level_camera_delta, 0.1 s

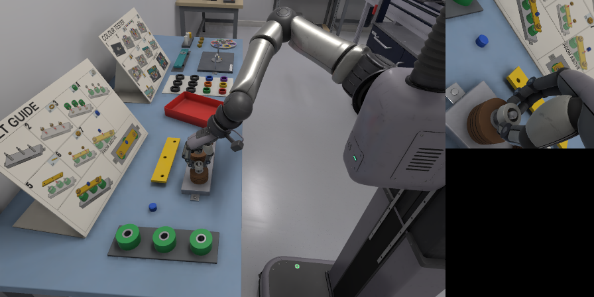R -51 518 550, 0 100 0, -100 0 -1, 19, tips 13 24 104, 20 55 105, 6 55 104, -8 34 52. Base. Camera 1396, 2 64 77, 100 -3 0

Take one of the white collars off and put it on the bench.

R498469494500499500485t501514496i499492498m499495498r500500498 B500500500
